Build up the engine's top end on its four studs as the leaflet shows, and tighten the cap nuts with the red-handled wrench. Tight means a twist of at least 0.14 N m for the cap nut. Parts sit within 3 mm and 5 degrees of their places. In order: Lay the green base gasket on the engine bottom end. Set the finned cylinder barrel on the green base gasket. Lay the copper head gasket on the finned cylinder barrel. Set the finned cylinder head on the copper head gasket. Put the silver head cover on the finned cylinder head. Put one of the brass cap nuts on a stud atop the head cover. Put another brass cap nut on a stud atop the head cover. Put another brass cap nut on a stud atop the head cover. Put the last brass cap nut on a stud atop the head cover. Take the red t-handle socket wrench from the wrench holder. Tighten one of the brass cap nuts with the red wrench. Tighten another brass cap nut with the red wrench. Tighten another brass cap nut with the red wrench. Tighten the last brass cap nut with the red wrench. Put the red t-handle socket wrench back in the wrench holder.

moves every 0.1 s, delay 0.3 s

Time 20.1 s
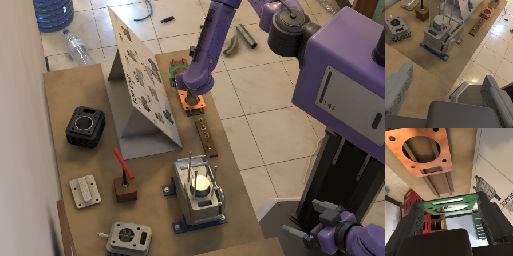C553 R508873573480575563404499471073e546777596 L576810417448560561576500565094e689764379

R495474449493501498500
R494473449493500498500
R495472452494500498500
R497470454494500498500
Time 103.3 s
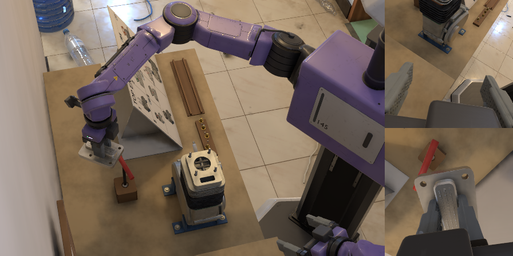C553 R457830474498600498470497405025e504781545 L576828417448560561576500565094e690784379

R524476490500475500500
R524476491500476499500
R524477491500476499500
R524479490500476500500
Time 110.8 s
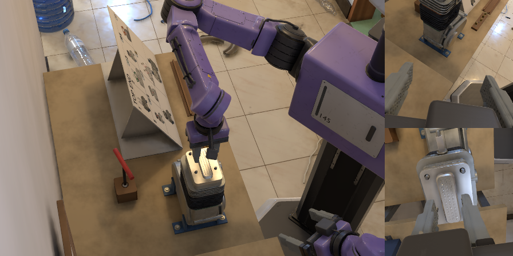C553 R524815464502600500596498528034e505766545 L577818417448560561576500565094e690774379

R500479500e500476501 L500479500e500476500
R500487500e500483501 Le499482499
hold
hold
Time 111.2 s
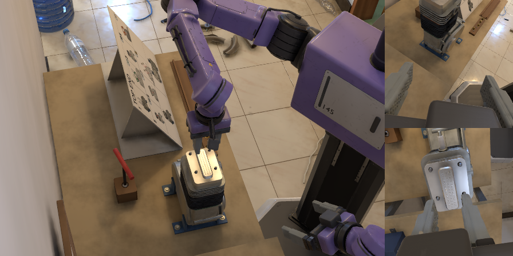C553 R523807464502600501596498528034e505757545 L577809417448560561576500565094e690765379

hold
hold
hold
R497501506500498500492
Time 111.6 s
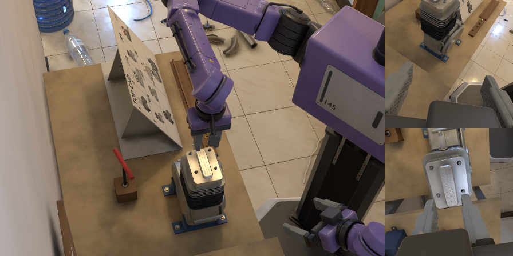C553 R523805463502600501596498528034e505754545 L576808417448560561576500565094e689763379

R493504513500495500500 L500499500
R487509526500490500500
R483512537500485500500
R479515546500482500500
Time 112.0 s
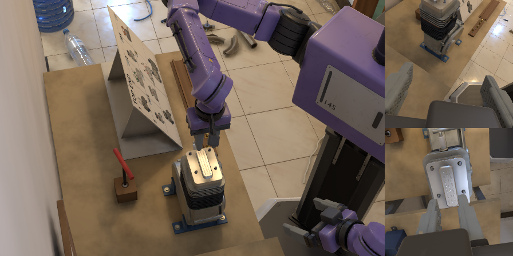C553 R523806465502600501595498530026e505755547 L577808417448560561576500565094e689763379

R476516550500480500500
R475518551500479500503
R474519550500479500500
R476520548501479500496
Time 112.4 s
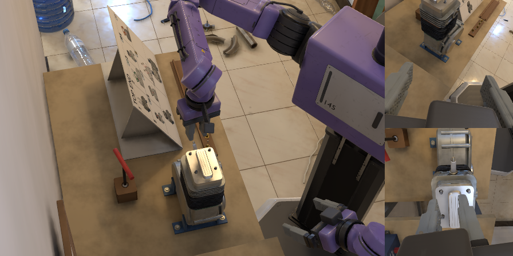C553 R516810479502600500588498547026e510763562 L576808417448560561576500565094e689763379

R478521547501479500500e533526536
R483525544501479500500
R488529541501479500500
R494534536501479500500
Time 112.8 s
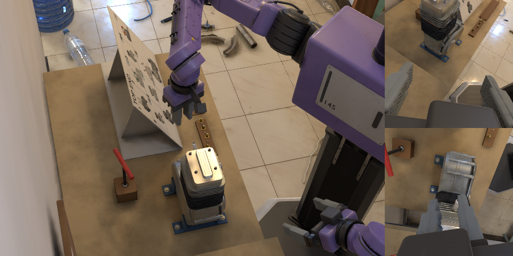C553 R507817495502600500574498567025e520774577 L576808417448560561576500565094e689763379

R499538531501479501500
R502541527501479501500
R503541524501479500500
R504541523500479500500
